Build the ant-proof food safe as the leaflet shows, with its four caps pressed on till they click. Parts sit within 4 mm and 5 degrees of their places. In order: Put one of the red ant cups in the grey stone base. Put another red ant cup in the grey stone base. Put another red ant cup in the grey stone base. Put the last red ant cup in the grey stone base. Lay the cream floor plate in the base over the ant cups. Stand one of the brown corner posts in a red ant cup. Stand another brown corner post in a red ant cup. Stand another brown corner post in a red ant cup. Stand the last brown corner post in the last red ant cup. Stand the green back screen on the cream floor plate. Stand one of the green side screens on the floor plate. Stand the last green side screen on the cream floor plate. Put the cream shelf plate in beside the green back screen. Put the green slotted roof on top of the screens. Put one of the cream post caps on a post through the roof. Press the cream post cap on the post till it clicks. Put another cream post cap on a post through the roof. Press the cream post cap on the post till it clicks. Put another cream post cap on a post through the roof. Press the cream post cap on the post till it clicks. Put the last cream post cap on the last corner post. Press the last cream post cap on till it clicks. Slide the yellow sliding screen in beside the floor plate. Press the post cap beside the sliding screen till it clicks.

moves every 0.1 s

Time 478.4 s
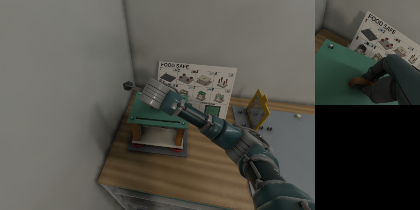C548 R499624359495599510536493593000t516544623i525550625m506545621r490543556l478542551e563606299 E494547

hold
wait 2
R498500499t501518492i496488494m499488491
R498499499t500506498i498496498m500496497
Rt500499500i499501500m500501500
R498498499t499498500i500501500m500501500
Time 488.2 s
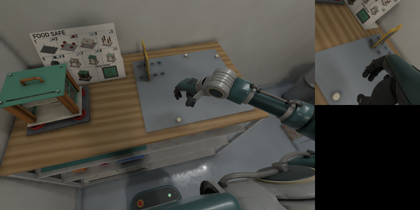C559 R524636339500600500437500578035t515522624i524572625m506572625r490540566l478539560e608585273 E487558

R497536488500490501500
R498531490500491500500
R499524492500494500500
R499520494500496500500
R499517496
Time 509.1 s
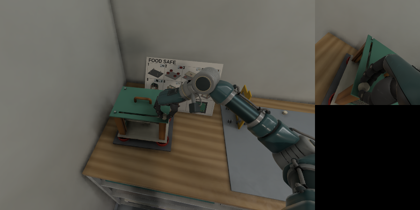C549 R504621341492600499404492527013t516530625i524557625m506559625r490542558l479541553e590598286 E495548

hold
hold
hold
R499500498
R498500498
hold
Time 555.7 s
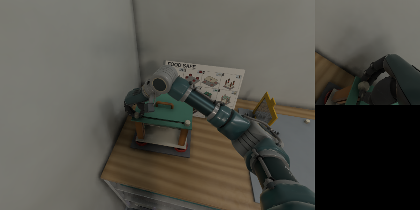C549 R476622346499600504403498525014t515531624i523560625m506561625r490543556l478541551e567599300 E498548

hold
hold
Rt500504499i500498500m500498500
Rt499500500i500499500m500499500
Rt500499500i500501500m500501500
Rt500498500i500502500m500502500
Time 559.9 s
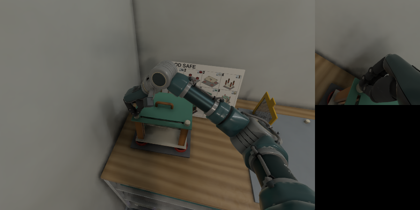C549 R475620345500600500403500525000t515546622i525548625m504546623r490540562l479540556e565597301 E498548

R499506500t502514494i497491497m501492497l501501498
R498506500t501505498i496495498m502499500r500501498l500500498
R498506500t501500500i497497499m502501501l500500499
Rt500501500r500501500
Rr500500502l500500501
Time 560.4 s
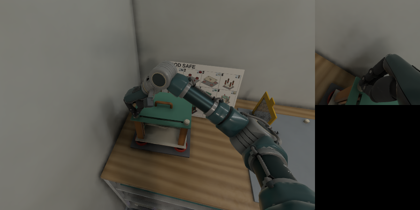C548 R475620346499600500403499525000t516546623i525550626m506544623r490541560l479540554e565598302 E498548

hold
Rl500500502
Rr500500501
hold
R499505500
R499503500
R500501499
R500499499
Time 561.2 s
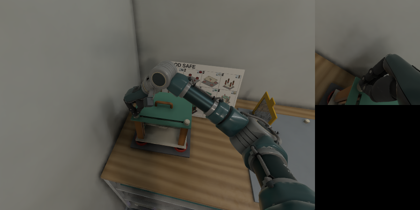C548 R475620346500600500403500525000t516545623i525550626m506544623r490541562l478540556e565598302 E498548

R499497499
R499495499
Rt499500500i498497499m500503501
Rt499491501i501507501m501513502r500500502l500499501
R499499498t499481502i501515501m501519502l500500502
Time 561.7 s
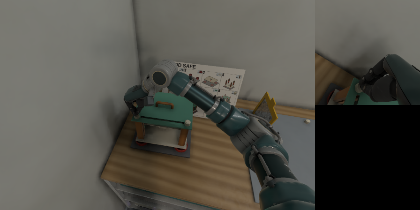C549 R476619345500600500403500525000t516546623i525551626m506546623r490541563l478540557e565597301 E498548

Rt499477502i500518501m501522503r500500502l500500502
Ri499516499m500518501r500500502
Ri499509498
Rr500499502l501499501
hold
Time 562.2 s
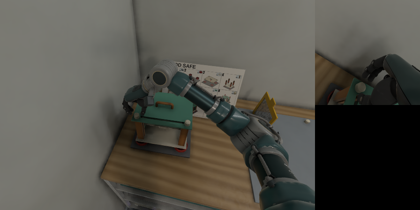C549 R476619345500600500403500525033t515523625i524571625m506571625r490541566l478540559e565597301 E498548

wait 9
R498500499
hold
hold
hold
R499502499
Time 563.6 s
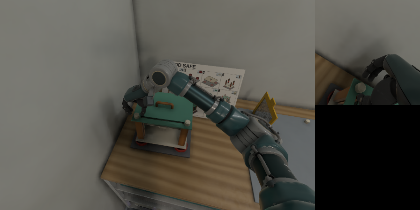C549 R476619345500600500403500525033t515523625i524571625m506571625r490540566l479539560e565597301 E498548

R499505499
R499507498
R499507498
R499507498
R499506499
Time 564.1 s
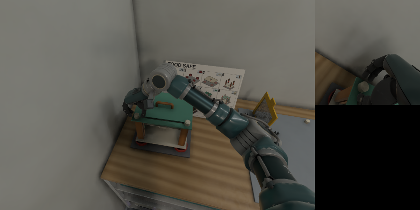C549 R475622345500600500403500525033t515523625i524571625m506571625r490540566l479539560e565598300 E498548

R499504499
R499502500
hold
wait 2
Rt500507499i500496500m500496500
hold
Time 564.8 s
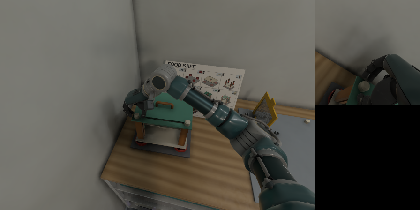C549 R476623345500600500403500525031t515524625i524570625m506570625r490540566l479539560e565599300 E498548

Rt500506500i500496500m500496500
Rt500503500i500496500m500496500
Rt500503500i500496500m500496500
Rt500503500i500496500m500496500
Rt500503500i500496500m500496500
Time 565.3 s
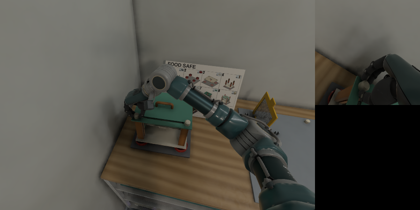C549 R476623345500600500403500525018t515531624i524563625m506564625r490540566l479539560e565599300 E498548

Rt500499500i500495500m500498500
Rt500501500i499500500m500499500
Rt500504499i499500500r500500498l500500499
Rt500505499m500499499l500501498
Ri500499499r500500497
Ri500498499r500501498l500500498
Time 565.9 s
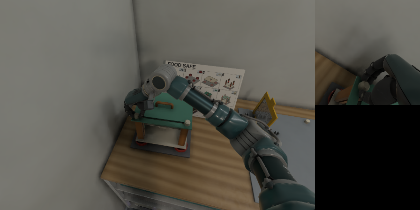C549 R476623345500600500403500525017t515531624i524562625m506563625r490540563l479540557e565599300 E498548

Rr500501498l500500499
R498499499m500498500
R498498499
R498497499
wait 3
R499498498
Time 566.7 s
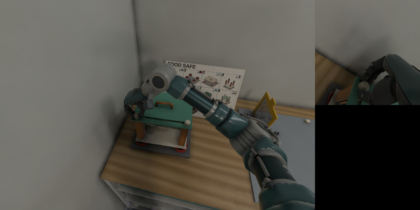C549 R475623345500600500403500525017t515531624i524562625m506563626r490541563l479540557e565599300 E498548

R499497498
hold
R498497499
hold
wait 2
R499500499
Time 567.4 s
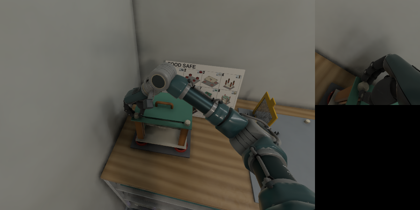C549 R475622345500600500403500525017t515531625i524562625m506563626r490541563l479540557e565598301 E498548

R499501498
R499502498
R499502499t501503499i500499500
Rt500501500i500499500m500499500
R499501499t500499500i500501500m500501500
Rt500499500i500502500m500502500
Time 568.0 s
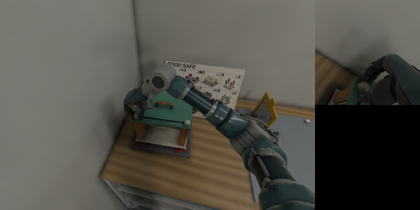C549 R475623346500600500403500525018t515530625i524562625m506563626r490541563l479540557e565599301 E498548

Rt500498500i500503500m500503500
Rt500497500i500503500m500503500
Rt500494500i500506500m500506500r500500501
Rt500493500i500506500m500507500r500500502l500500502
Rt500495500i500505500
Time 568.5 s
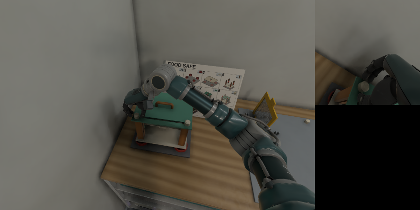C549 R475623346500600500403500525033t515523625i524570625m506571626r490541564l479540558e565599300 E498548

Rr500500502
hold
Rl500499501
hold
hold
R499499498
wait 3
R499494499t500507500i500495500m500493500
R498487500t500503499i499500500m500498499
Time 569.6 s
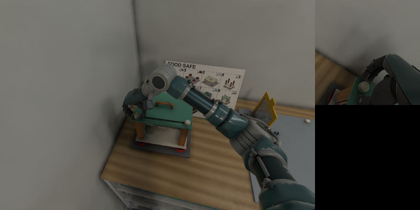C549 R475622345500600500403500525033t515523625i524570625m506571626r490541565l478539560e565599300 E498548

R498482500t501507499i499497500m500496499r500500499l501501499
R498482499t500497500i500502500m500503500r500500501l501500500
R499481498
R501481498500501500500t500495500i501503500m500503500
R508486497500504500500i500502500
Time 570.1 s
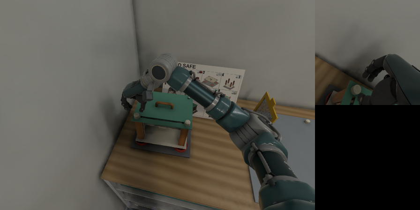C549 R475613345500600500403500526033t515523624i524571625m506571625r490541566l479539560e565595303 E498548

R516493496500507500500t500499500m500501500
R526497495500510500500
R533498495500512499500
R535498495500513499500
R534498495500514500500
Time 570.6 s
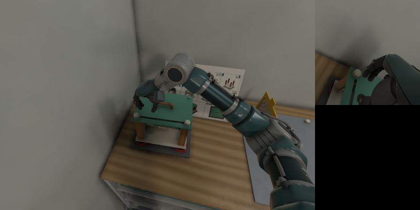C549 R487611344500600500408500540035t515522624i524572625m506572625r490541566l479539560e576594297 E498548

R534498495500514500500
R534498494500513500500
R534498494500513499500
R534498494500514499500
R534498493500514500500
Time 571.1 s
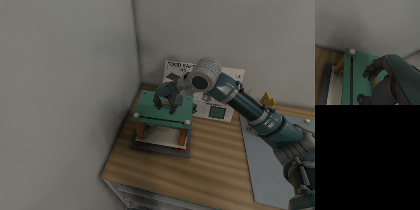C549 R507610342500600500422500563035t515522624i524572625m506572625r490541566l479539560e590593287 E498548

R534497493500513500500
R535496493499513500500
R535495494500514499500
R535497493500514499500
R535499493500513499500
